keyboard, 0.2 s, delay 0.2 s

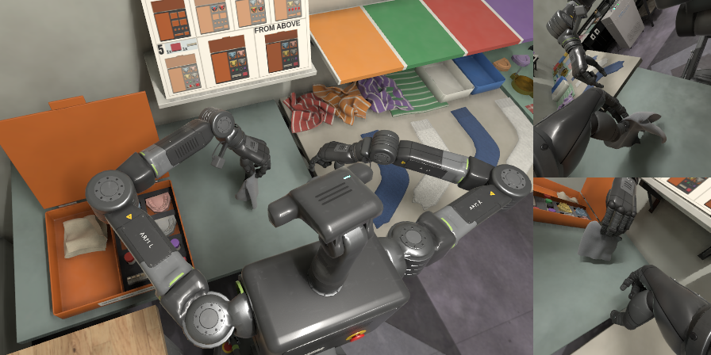R 234 965 599, -16 98 -7, -86 -11 49, 28, tips 15 17 124, 15 76 126, 6 43 74, -10 40 66, -22 40 59. L 28 941 576, 0 100 0, -100 0 9, 0, tips 16 -41 123, 21 -56 125, 4 -56 125, -13 -51 122, -28 -52 109. Base. Camera 1901, 6 86 51, 100 -7 0

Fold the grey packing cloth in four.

L> a3 f8 w1 x1
